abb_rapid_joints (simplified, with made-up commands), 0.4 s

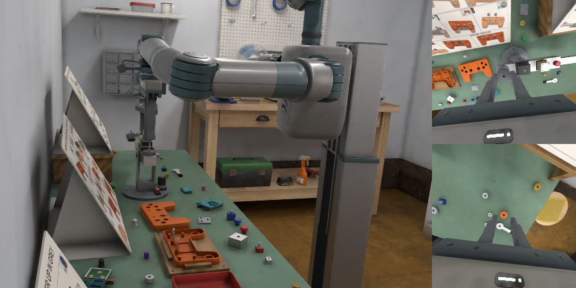R joints 82 56 -89 97 85 -84 14, 614 -379 73, 0 0 -100, 46 -89 0, 37. L joints 91 33 -81 108 94 -99 -92, 565 135 211, 0 0 -100, 21 -98 0, 39. Torso joints 672. Base. Camera 478 1505 503, -8 -97 -22, -100 7 6
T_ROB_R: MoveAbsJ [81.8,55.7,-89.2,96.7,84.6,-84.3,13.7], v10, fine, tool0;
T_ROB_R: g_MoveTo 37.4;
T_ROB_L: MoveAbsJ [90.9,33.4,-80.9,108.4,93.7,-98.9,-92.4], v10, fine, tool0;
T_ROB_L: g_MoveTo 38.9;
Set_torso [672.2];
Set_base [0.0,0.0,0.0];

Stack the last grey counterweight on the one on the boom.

T_ROB_L: MoveAbsJ [90.5,33.5,-81.2,108.5,93.0,-98.6,-92.5], v20, fine, tool0;
T_ROB_L: g_MoveTo 28.6;
